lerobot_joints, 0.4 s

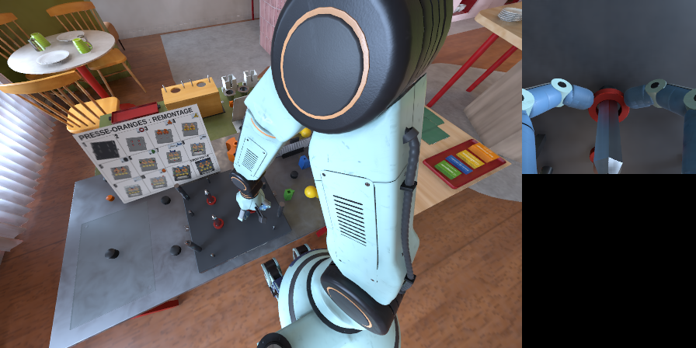R joints -22 17 138 -11 17 -33, 278 122 851, 0 0 -100, 42 91 0, 33, tips 0 -24 131, 21 12 133, -21 13 133. Torso joints 255. Base. Camera 38 183 1489, 49 -21 -85, -38 -92 0
{"j1.pos": -21.8, "j2.pos": 17.0, "j3.pos": 137.7, "j4.pos": -11.1, "j5.pos": 17.4, "j6.pos": -32.9, "grip.pos": 23, "thumb_x.pos": 0.0, "thumb_y.pos": -24.4, "thumb_z.pos": 131.4, "index_x.pos": 21.0, "index_y.pos": 12.0, "index_z.pos": 132.8, "middle_x.pos": -21.1, "middle_y.pos": 12.5, "middle_z.pos": 132.6, "t1.pos": 255.0, "forward.pos": 0.0, "left.pos": 0.0, "turn_left.pos": 0.0}

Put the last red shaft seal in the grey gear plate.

{"j1.pos": -21.7, "j2.pos": 17.2, "j3.pos": 137.6, "j4.pos": -11.2, "j5.pos": 17.2, "j6.pos": -32.8, "grip.pos": 13, "thumb_x.pos": 0.0, "thumb_y.pos": -23.4, "thumb_z.pos": 131.3, "index_x.pos": 18.0, "index_y.pos": 10.0, "index_z.pos": 131.8, "middle_x.pos": -19.0, "middle_y.pos": 10.5, "middle_z.pos": 131.6, "t1.pos": 255.0, "forward.pos": 0.0, "left.pos": -0.1, "turn_left.pos": 0.0}
